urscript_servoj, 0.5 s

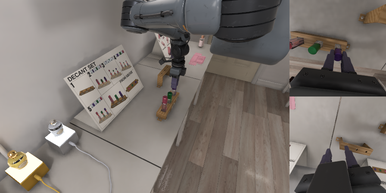R joints 94 72 -122 117 -64 -11 -73, 353 -380 957, 0 0 -100, -43 90 0, 42. L joints 78 -18 -117 93 -68 -13 21, 242 -124 903, 0 0 -100, 0 -100 0, 24. Torso joints 616. Camera 46 624 1440, 35 -68 -64, -89 -46 0
servoj([1.6385, 1.2515, -2.1284, 2.0489, -1.1158, -0.1989, -1.2683]) # right
rq_move(140) # right
servoj([1.3602, -0.3103, -2.0335, 1.6245, -1.1872, -0.2232, 0.3722]) # left
rq_move(190) # left
set_torso([0.616])

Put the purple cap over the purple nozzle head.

servoj([1.6394, 1.2522, -2.1281, 2.0504, -1.1173, -0.1986, -1.2674]) # right
servoj([1.3539, -0.3112, -2.0390, 1.6203, -1.1838, -0.2274, 0.3704]) # left
rq_move(217) # left
